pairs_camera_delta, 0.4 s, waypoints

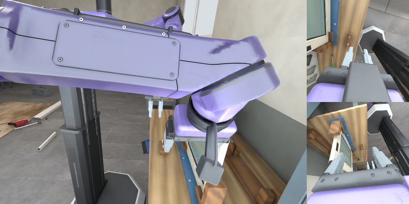R 79 99 341, -5 62 79, -100 -5 -3, 85. L 7 52 656, -5 96 27, -100 -3 -8, 30. Base. Camera 496, 5 -93 -37

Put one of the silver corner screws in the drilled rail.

R: position x=+0 y=+0 z=+0 rotation rx=-0.1 ry=+0.1 rz=-0.1 | L: position x=+42 y=+97 z=+86 rotation rx=+5.7 ry=+3.1 rz=+1.4 | base forward=+0 left=+0 turn_left=+0.0
